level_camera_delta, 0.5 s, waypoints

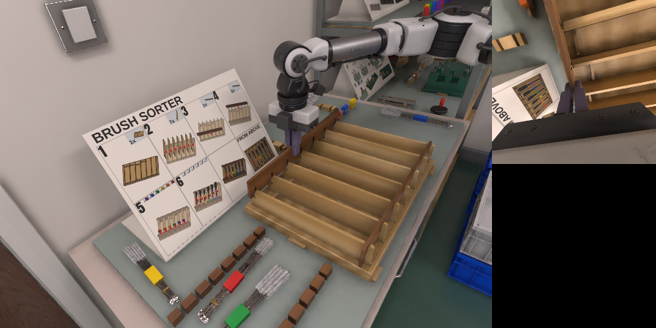R 80 399 611, 0 100 0, 75 0 -66, 5. Base. Camera 1308, -6 58 81, 99 10 0

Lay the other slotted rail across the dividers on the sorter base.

R500510500500500500495 B500500500
